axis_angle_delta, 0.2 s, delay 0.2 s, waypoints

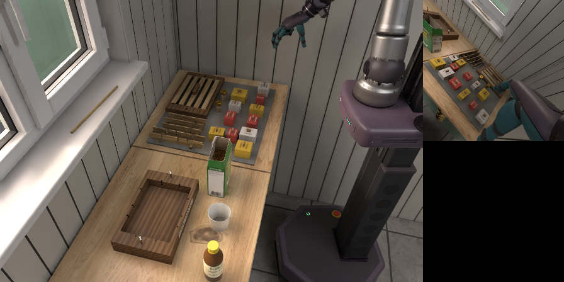R 292 -348 323, 0 0 -100, 100 0 0, 96, tips 15 -12 123, 24 105 124, 6 106 125, -10 40 67, -21 38 60. Base. Camera 587 984 1052, 1 -72 -69, -100 -1 -1

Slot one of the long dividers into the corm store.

position: 0.1 0.3 0.1; rotation: -0.99 0.13 -0.05 0.3; thumb: 0.0 0.0 0.0; index: 0.0 0.0 0.0; middle: 0.0 0.0 0.0; ring: 0.0 0.0 0.0; little: 0.0 0.1 -0.1
base: 4.8 13.3 -9.7
